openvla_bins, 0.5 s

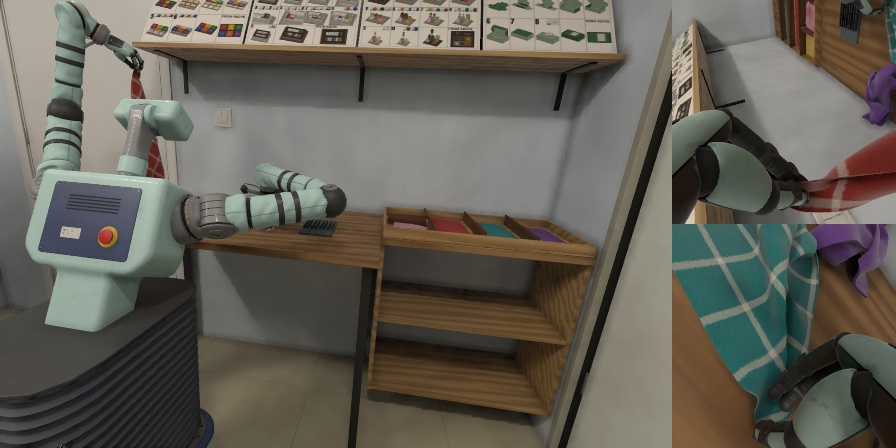R -249 6 1202, -7 100 7, 3 -6 100, 18, tips 12 24 104, 18 54 106, 4 55 106. L -683 -533 1137, 3 39 92, -100 -7 7, 0, tips 12 -33 105, 17 -39 104, 4 -39 106. Base. Camera 1158, 6 -96 -27

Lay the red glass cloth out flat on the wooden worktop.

162 131 125 127 134 130 61 128 128 128 128 128 128 128 128 128 128 128 128 128 128 128 0 128 128 128 128 128 128 128 128 128 128 128 128
